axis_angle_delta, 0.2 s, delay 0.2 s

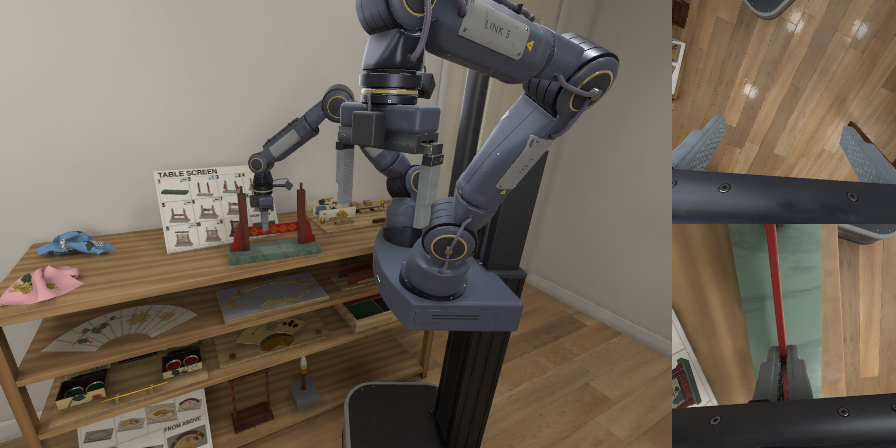R 539 -223 108, 0 0 -100, -34 94 0, 5. L 259 459 415, 0 0 -100, -71 71 0, 110. Base. Camera 327 864 544, -3 -93 -36, -100 2 3

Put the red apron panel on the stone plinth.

right position: 0.0 -0.2 -4.4; rotation: -0.07 -0.98 -0.19 0.1; gripper: 0.0
left position: 0.0 0.0 0.0; rotation: 0.96 -0.29 0.02 0.1
base: 0.0 0.0 0.0
